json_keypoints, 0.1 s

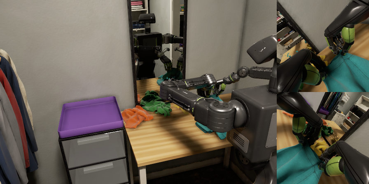R 588 -124 967, 5 22 -97, 77 62 18, 0, tips 15 41 124, 21 56 126, 4 54 125, -13 49 122, -27 51 109. L 569 -41 970, 15 -17 -97, -97 19 -18, 0, tips 15 -41 123, 22 -55 125, 4 -56 125, -12 -52 122, -27 -54 109. Base. Camera -567 649 1580, 90 -19 -40, -23 -97 -6
{"right": {"points": [582.6, -150.9, 1083.6, 580.3, -130.6, 965.0, 595.7, -118.3, 968.5], "thumb": [15.3, 41.5, 123.8], "index": [21.1, 55.7, 125.6], "middle": [3.8, 54.4, 125.4], "ring": [-12.8, 48.7, 121.6], "little": [-27.5, 50.9, 109.5]}, "left": {"points": [551.8, -20.7, 1086.7, 559.6, -39.4, 968.0, 579.0, -43.2, 971.6], "thumb": [14.9, -40.8, 123.2], "index": [21.5, -55.4, 125.3], "middle": [4.3, -55.8, 124.6], "ring": [-12.3, -51.9, 121.7], "little": [-27.3, -53.9, 109.3]}, "base": [0.0, 0.0, 0.000]}

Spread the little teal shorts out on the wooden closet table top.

{"right": {"points": [610.3, -142.8, 1064.2, 608.6, -122.7, 945.5, 624.0, -110.4, 949.1], "thumb": [17.2, 56.9, 117.8], "index": [20.3, 45.6, 121.5], "middle": [4.2, 49.9, 123.4], "ring": [-12.8, 48.6, 121.6]}, "left": {"points": [580.1, -12.9, 1066.5, 587.7, -31.5, 947.7, 607.1, -35.3, 951.3], "thumb": [15.9, -47.8, 120.2], "index": [20.5, -50.4, 123.3], "middle": [4.3, -53.8, 123.6], "ring": [-12.3, -50.9, 121.7], "little": [-27.3, -52.9, 109.3]}, "base": [0.0, -0.1, 0.000]}
